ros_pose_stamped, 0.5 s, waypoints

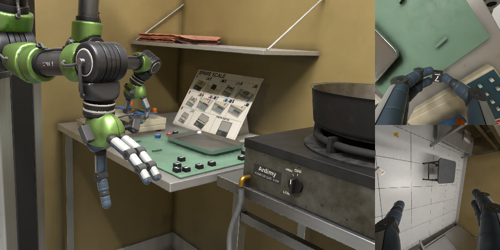R 336 -398 148, 48 -34 -81, 66 -47 58, 126, tips 0 -75 146, 12 74 147, -12 74 147. L 168 487 87, 14 -1 -99, -99 1 -14, 15, tips 0 16 145, 12 -16 147, -12 -17 146. Base. Camera 498 -1076 423, -8 97 -21, 99 9 5
right_pose: {position: {x: 0.3356, y: -0.3981, z: 0.1477}, orientation: {x: 0.845, y: 0.438, z: 0.142, w: 0.272}}
right_gripper: {position: 0.1261}
right_thumb: {thumb_x: 0.0000, thumb_y: -0.0749, thumb_z: 0.1456}
right_index: {index_x: 0.0115, index_y: 0.0737, index_z: 0.1467}
right_middle: {middle_x: -0.0115, middle_y: 0.0737, middle_z: 0.1467}
left_pose: {position: {x: 0.1684, y: 0.4871, z: 0.0868}, orientation: {x: -0.703, y: 0.708, z: -0.053, w: 0.048}}
left_gripper: {position: 0.0153}
left_thumb: {thumb_x: 0.0000, thumb_y: 0.0161, thumb_z: 0.1446}
left_index: {index_x: 0.0115, index_y: -0.0160, index_z: 0.1467}
left_middle: {middle_x: -0.0115, middle_y: -0.0166, middle_z: 0.1463}
base: {forward: 0.0000, left: 0.0000, turn_left: 0.000}

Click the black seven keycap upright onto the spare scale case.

right_pose: {position: {x: 0.3355, y: -0.3982, z: 0.1477}, orientation: {x: 0.845, y: 0.438, z: 0.142, w: 0.273}}
right_thumb: {thumb_x: 0.0000, thumb_y: -0.0748, thumb_z: 0.1456}
right_index: {index_x: 0.0115, index_y: 0.0736, index_z: 0.1468}
right_middle: {middle_x: -0.0115, middle_y: 0.0736, middle_z: 0.1468}
left_pose: {position: {x: 0.0382, y: 0.5880, z: 0.0996}, orientation: {x: -0.424, y: 0.906, z: -0.005, w: 0.002}}
left_gripper: {position: 0.0003}
left_thumb: {thumb_x: 0.0000, thumb_y: 0.0089, thumb_z: 0.1419}
left_index: {index_x: 0.0115, index_y: -0.0092, index_z: 0.1441}
left_middle: {middle_x: -0.0115, middle_y: -0.0106, middle_z: 0.1438}
base: {forward: 0.0000, left: -0.0001, turn_left: 0.000}
